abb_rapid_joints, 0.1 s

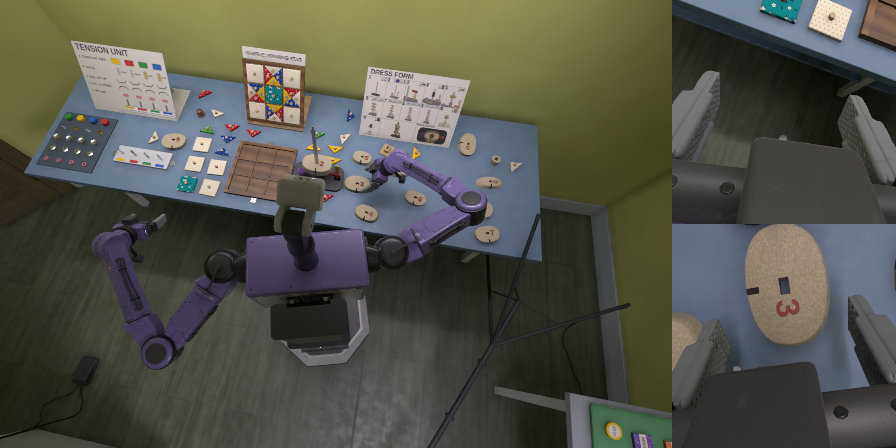R joints 105 71 54 109 -52 -54 -39, 478 -247 66, 12 49 -86, 97 -24 0, 94. L joints 105 146 92 127 -53 -77 -5, 295 558 248, 71 -6 -71, -9 -100 0, 94. Torso joints 745. Base. Camera -198 -67 1331, 36 -2 -93, -8 -100 -1
T_ROB_R: MoveAbsJ [104.9,70.8,54.1,108.8,-51.8,-54.4,-39.4], vmax, fine, tool0;
T_ROB_R: g_MoveTo 94.0;
T_ROB_L: MoveAbsJ [104.9,145.6,92.5,126.6,-52.8,-76.7,-4.7], vmax, fine, tool0;
T_ROB_L: g_MoveTo 94.0;
Set_torso [744.8];
Set_base [0.0,0.0,0.0];

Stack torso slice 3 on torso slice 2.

T_ROB_R: MoveAbsJ [93.2,69.0,60.2,104.6,-41.0,-43.7,-56.9], vmax, fine, tool0;
T_ROB_L: MoveAbsJ [104.9,145.6,92.6,126.6,-52.7,-76.8,-4.7], vmax, fine, tool0;
